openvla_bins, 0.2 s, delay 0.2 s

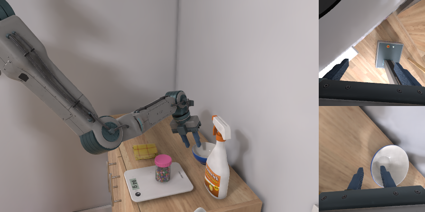R 137 155 1152, 36 85 38, 84 -12 -53, 40. L -812 -294 1214, -1 91 41, 89 20 -42, 110. Camera 678, 1 -91 -41

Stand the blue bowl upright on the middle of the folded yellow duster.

129 129 129 128 128 128 83 128 128 128 128 128 128 255
